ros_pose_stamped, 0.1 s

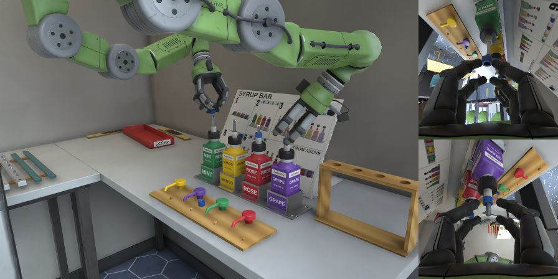R 557 -110 1005, -41 47 -78, -76 -65 0, 28, tips 18 -22 147, 18 22 147, -18 23 147, -18 -22 147. L 524 157 1046, -9 -55 -83, 98 -17 0, 15, tips 19 13 147, 18 -18 146, -18 -10 146, -18 11 146. Base. Camera -41 -700 1220, 51 82 -27, 84 -54 -3
right_pose: {position: {x: 0.5574, y: -0.1098, z: 1.0054}, orientation: {x: -0.858, y: 0.393, z: 0.301, w: 0.137}}
right_gripper: {position: 0.0285}
right_thumb: {thumb_x: 0.0181, thumb_y: -0.0223, thumb_z: 0.1467}
right_index: {index_x: 0.0184, index_y: 0.0222, index_z: 0.1465}
right_middle: {middle_x: -0.0184, middle_y: 0.0226, middle_z: 0.1468}
right_ring: {ring_x: -0.0184, ring_y: -0.0223, ring_z: 0.1465}
left_pose: {position: {x: 0.5239, y: 0.1573, z: 1.0458}, orientation: {x: 0.733, y: 0.615, z: -0.222, w: 0.189}}
left_gripper: {position: 0.0152}
left_thumb: {thumb_x: 0.0187, thumb_y: 0.0130, thumb_z: 0.1466}
left_index: {index_x: 0.0184, index_y: -0.0182, index_z: 0.1464}
left_middle: {middle_x: -0.0184, middle_y: -0.0099, middle_z: 0.1461}
left_ring: {ring_x: -0.0184, ring_y: 0.0108, ring_z: 0.1456}
base: {forward: 0.0000, left: 0.0000, turn_left: 0.000}

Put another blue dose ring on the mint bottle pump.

right_pose: {position: {x: 0.5572, y: -0.1099, z: 1.0055}, orientation: {x: -0.858, y: 0.393, z: 0.302, w: 0.137}}
right_gripper: {position: 0.0287}
right_thumb: {thumb_x: 0.0181, thumb_y: -0.0223, thumb_z: 0.1470}
right_index: {index_x: 0.0184, index_y: 0.0224, index_z: 0.1469}
right_middle: {middle_x: -0.0184, middle_y: 0.0219, middle_z: 0.1469}
right_ring: {ring_x: -0.0184, ring_y: -0.0221, ring_z: 0.1465}
left_pose: {position: {x: 0.5235, y: 0.1566, z: 1.0443}, orientation: {x: 0.733, y: 0.615, z: -0.222, w: 0.189}}
left_gripper: {position: 0.0004}
left_thumb: {thumb_x: 0.0187, thumb_y: 0.0115, thumb_z: 0.1466}
left_index: {index_x: 0.0184, index_y: -0.0156, index_z: 0.1455}
left_middle: {middle_x: -0.0184, middle_y: -0.0096, middle_z: 0.1459}
left_ring: {ring_x: -0.0184, ring_y: 0.0109, ring_z: 0.1456}
base: {forward: 0.0002, left: 0.0001, turn_left: 0.000}
